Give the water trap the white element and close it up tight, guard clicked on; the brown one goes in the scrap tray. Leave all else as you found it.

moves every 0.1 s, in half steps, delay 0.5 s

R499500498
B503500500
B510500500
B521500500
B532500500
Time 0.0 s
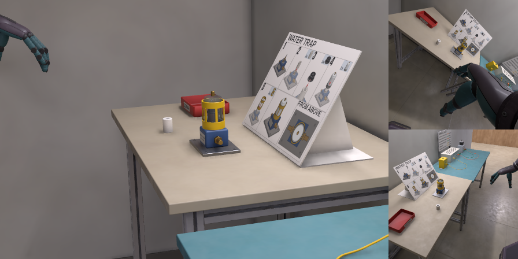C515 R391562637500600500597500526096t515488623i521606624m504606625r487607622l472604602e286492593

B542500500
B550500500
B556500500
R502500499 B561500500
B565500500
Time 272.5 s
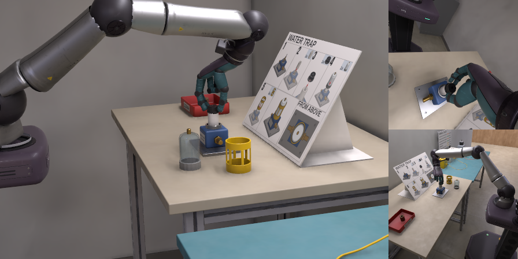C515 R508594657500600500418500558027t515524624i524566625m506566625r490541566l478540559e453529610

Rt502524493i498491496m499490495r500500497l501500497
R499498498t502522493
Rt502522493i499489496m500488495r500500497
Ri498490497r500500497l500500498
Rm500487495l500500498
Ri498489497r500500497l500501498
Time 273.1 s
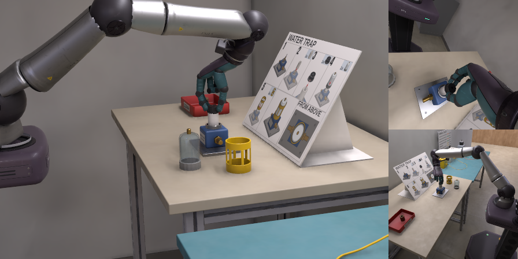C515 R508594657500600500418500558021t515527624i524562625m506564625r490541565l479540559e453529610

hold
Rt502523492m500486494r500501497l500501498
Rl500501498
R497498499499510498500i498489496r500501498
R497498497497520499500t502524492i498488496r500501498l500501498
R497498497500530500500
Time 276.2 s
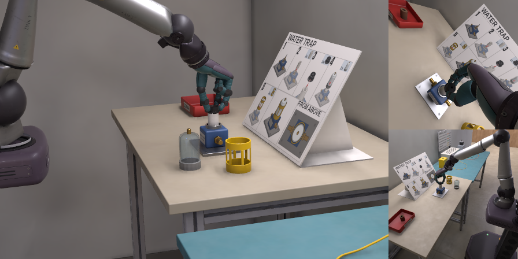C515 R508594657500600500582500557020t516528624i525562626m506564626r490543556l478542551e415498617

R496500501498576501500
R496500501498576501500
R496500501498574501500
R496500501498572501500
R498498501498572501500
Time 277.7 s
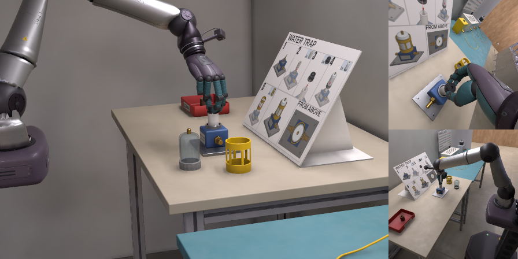C515 R508594657501600500549499413019t515528624i525561625m506564626r490543556l478542551e410507666

R498500501502546499500
R498500501503544501500
R498498501503542501500
R501498502501538502500
R501498502500534500500
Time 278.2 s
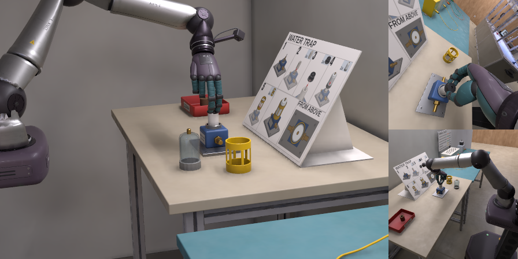C515 R508594657500600499507499400019t515528624i525561625m506564626r490543556l478542551e418516673

R500498500502526499500
Rt506528490i496484494
hold
hold
Rt504520494i497489496m499487494
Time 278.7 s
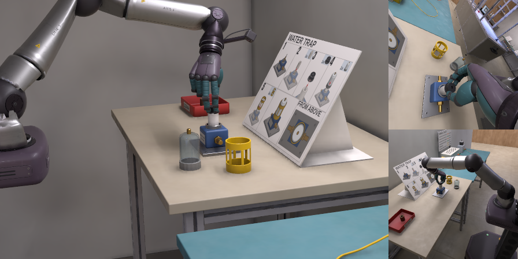C515 R508594657500600499474499403019t515529624i525561625m506564626r490543556l478542551e426523675

Rt501506499i499497499m500496499
Rt499499500i500501500m500501500
Rt499497500i500503500m501504500
Rt500495500i500506500m500506500r500500501
Rt500488500i500513499m500512499r500497503l500499501
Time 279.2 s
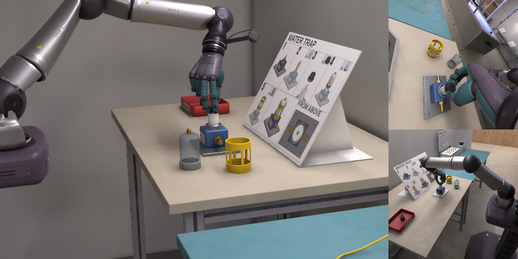C515 R508594657500600499465499406020t516528624i525562625m506564626r490543556l478542551e429525674

Rt500492500i499512499m500509499r500498506l501498505
Ri499507500m500505500r500499504l500498504
Ri499501500r500500507l501498506
Rm500499500
Rl501500504
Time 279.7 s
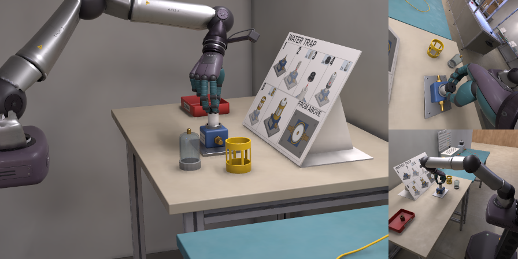C515 R508594657500600500465500406029t515525624i525567626m506569626r490542556l478542551e429525674

Rt500501500r500500502l500500502
hold
hold
hold
hold
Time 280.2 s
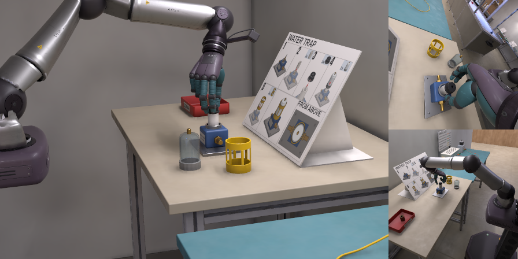C515 R508594657500600500466500406043t515518624i524576625m506576626r490540565l479539558e429525674

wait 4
R497498499500482500500
R497500499500462500500
R497498499500442500500
R497498497500434500500
R499498496500426500500
R499498496500420500500
R499498498500412500500
R497498499499406498500
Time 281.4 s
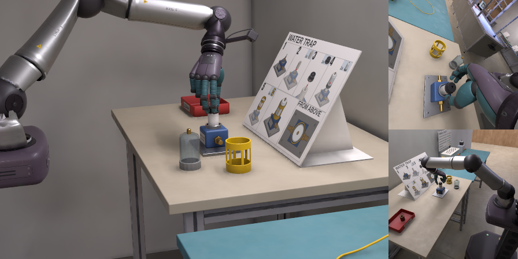C515 R508594657500600500475500403042t515518624i524576625m506575625r490540566l478539559e426523674

R497498499501400497500
R497498499502396499500
R499500496502392499500
R499500496502390499500
R499498496501400497500
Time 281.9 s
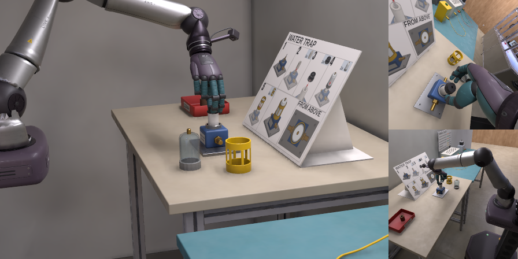C515 R508594657499600500533500405042t515518624i524576625m506575625r490540566l478539559e414512670

R499496496501414497500
R499496496501424497500
R499496496502428499500
R499496496502430499500
R500496496502430499500
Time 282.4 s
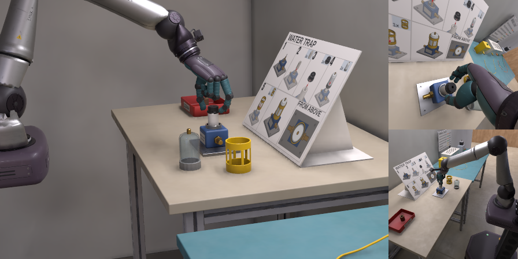C515 R508594657499600500591501459042t515518624i524576625m506575625r490540566l478539559e406500652

R501496497502428499500
R501498497503418501500
R499498498503408501500
R499496498504398500500
R499494498504390500500
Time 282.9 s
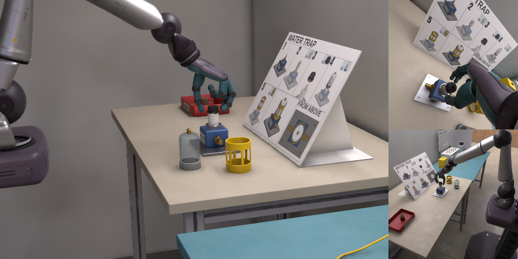C515 R508594657499600499598501520042t515518624i524576625m506575625r490540566l478539559e408496632

R499496498504388500500
R499496498503390503500
R499498496503394503500
R499498496501398504500
R499498496501404502500
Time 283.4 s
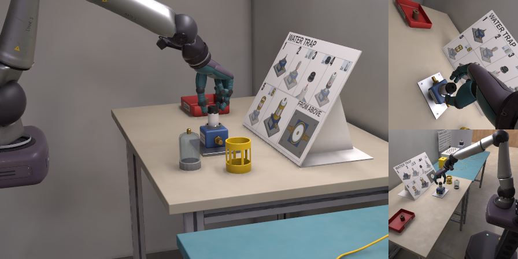C515 R508594657500600498565501576042t515518624i524576625m506575625r490540566l478539559e418500613

R499498496501410502500
R499500496501418502500
R497500497499424503500
R497500499499432503500
R497498499499440503500
